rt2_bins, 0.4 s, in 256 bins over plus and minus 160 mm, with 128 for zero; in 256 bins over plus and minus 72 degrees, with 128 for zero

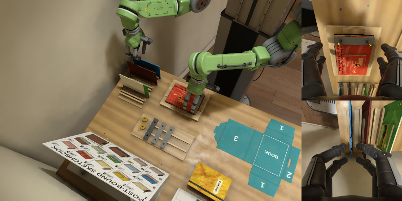R 355 -311 153, 0 0 -100, 98 21 0, 20, tips 19 -18 147, 18 17 146, -18 18 146, -18 -18 146. L 333 13 69, 0 0 -100, 98 22 0, 126, tips 18 72 146, 18 -72 147, -18 -72 146, -18 72 147. Base. Camera 779 252 1014, -28 -36 -89, -66 75 -9

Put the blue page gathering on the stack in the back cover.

0 128 128 129 128 128 128 215 128 128 128 128 128 128 128 128 128 128 128 128 127 127 130 128 128 128 0 128 128 128 128 128 128 128 128 128 128 128 128 128 128 128
